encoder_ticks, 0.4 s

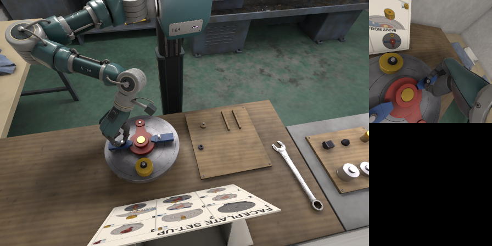R joints 79 72 -94 129 46 -99 119, 431 -313 108, 1 1 -100, 48 -88 -1, 5, tips 15 32 124, 16 60 126, 7 45 63, -11 43 56, -22 42 50. Torso joints 752. Base. Camera 840 -229 734, -55 19 -82, 30 95 2
2952,2872,981,3518,2575,919,3404,5,15,32,124,16,60,126,7,45,63,-11,43,56,-22,42,50,752,0,0,2048

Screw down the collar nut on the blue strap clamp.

2978,2921,952,3549,2539,1012,3268,7,15,31,124,16,61,126,6,45,63,-11,44,55,-21,41,51,750,0,0,2048
